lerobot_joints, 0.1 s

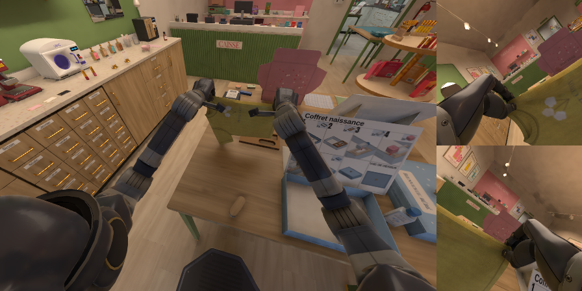R joints 15 54 -50 89 -10 -62 47, 689 -81 284, 68 -1 -73, 73 -1 68, 0, tips 16 33 123, 21 48 125, 3 44 124, -12 47 122, -28 49 109. L joints 33 51 -47 94 7 -52 30, 688 196 287, 68 -1 -73, -73 2 -68, 0, tips 16 -36 125, 21 -50 126, 8 -50 126, -12 -47 122, -28 -49 109. Torso joints 579. Base. Head 14 48. Camera 111 20 619, 65 17 -74, 25 -97 0
{"right_j1.pos": 15.2, "right_j2.pos": 54.4, "right_j3.pos": -49.7, "right_j4.pos": 89.0, "right_j5.pos": -10.5, "right_j6.pos": -62.2, "right_j7.pos": 46.7, "right_grip.pos": 0, "right_thumb_x.pos": 16.1, "right_thumb_y.pos": 32.8, "right_thumb_z.pos": 123.2, "right_index_x.pos": 21.4, "right_index_y.pos": 47.6, "right_index_z.pos": 124.8, "right_middle_x.pos": 3.1, "right_middle_y.pos": 44.1, "right_middle_z.pos": 123.8, "right_ring_x.pos": -12.4, "right_ring_y.pos": 47.3, "right_ring_z.pos": 122.0, "right_little_x.pos": -27.6, "right_little_y.pos": 49.2, "right_little_z.pos": 109.1, "left_j1.pos": 33.0, "left_j2.pos": 51.1, "left_j3.pos": -46.9, "left_j4.pos": 93.6, "left_j5.pos": 7.4, "left_j6.pos": -52.2, "left_j7.pos": 29.5, "left_grip.pos": 0, "left_thumb_x.pos": 15.6, "left_thumb_y.pos": -35.5, "left_thumb_z.pos": 124.8, "left_index_x.pos": 21.1, "left_index_y.pos": -50.3, "left_index_z.pos": 125.7, "left_middle_x.pos": 7.8, "left_middle_y.pos": -49.6, "left_middle_z.pos": 126.4, "left_ring_x.pos": -12.4, "left_ring_y.pos": -47.3, "left_ring_z.pos": 121.9, "left_little_x.pos": -28.0, "left_little_y.pos": -49.2, "left_little_z.pos": 109.1, "t1.pos": 579.4, "forward.pos": 0.0, "left.pos": 0.0, "turn_left.pos": 0.0, "pan.pos": 14.4, "tilt.pos": 47.6}

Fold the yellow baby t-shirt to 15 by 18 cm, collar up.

{"right_j1.pos": 14.4, "right_j2.pos": 56.0, "right_j3.pos": -49.2, "right_j4.pos": 85.8, "right_j5.pos": -12.6, "right_j6.pos": -58.3, "right_j7.pos": 48.2, "right_grip.pos": 0, "right_thumb_x.pos": 19.8, "right_thumb_y.pos": 64.9, "right_thumb_z.pos": 108.5, "right_index_x.pos": 17.8, "right_index_y.pos": 27.5, "right_index_z.pos": 114.6, "right_middle_x.pos": 5.2, "right_middle_y.pos": 36.7, "right_middle_z.pos": 119.1, "right_ring_x.pos": -12.4, "right_ring_y.pos": 47.3, "right_ring_z.pos": 122.1, "right_little_x.pos": -27.5, "right_little_y.pos": 49.8, "right_little_z.pos": 109.1, "left_j1.pos": 31.6, "left_j2.pos": 53.1, "left_j3.pos": -46.5, "left_j4.pos": 89.8, "left_j5.pos": 5.6, "left_j6.pos": -47.4, "left_j7.pos": 31.5, "left_grip.pos": 0, "left_thumb_x.pos": 20.1, "left_thumb_y.pos": -73.3, "left_thumb_z.pos": 105.9, "left_index_x.pos": 18.6, "left_index_y.pos": -27.5, "left_index_z.pos": 114.4, "left_middle_x.pos": 4.9, "left_middle_y.pos": -37.5, "left_middle_z.pos": 119.9, "left_ring_x.pos": -12.4, "left_ring_y.pos": -47.8, "left_ring_z.pos": 121.9, "left_little_x.pos": -27.6, "left_little_y.pos": -49.7, "left_little_z.pos": 109.0, "t1.pos": 580.3, "forward.pos": -0.2, "left.pos": -0.1, "turn_left.pos": 0.0, "pan.pos": 14.4, "tilt.pos": 47.6}
